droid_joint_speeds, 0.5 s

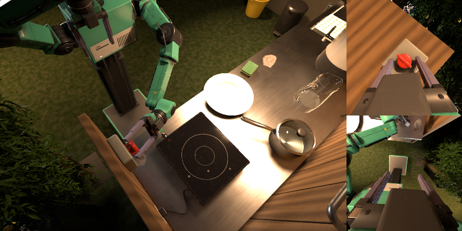R joints 154 37 -110 84 -42 115 -131, 311 -114 809, 0 0 -100, 0 -100 0, 80. L joints 92 -1 -125 63 97 50 62, 609 -208 653, 35 -88 33, -68 0 73, 63. Torso joints 832. Camera 842 -237 1282, -34 29 -89, 62 78 1

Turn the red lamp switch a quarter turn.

[0.00, 0.00, 0.00, 0.00, 0.00, 0.00, 0.00, 0.00, 0.00, 0.00, 0.00, -0.01, -0.01, 0.00, 0.01, 0.64, 0.000]
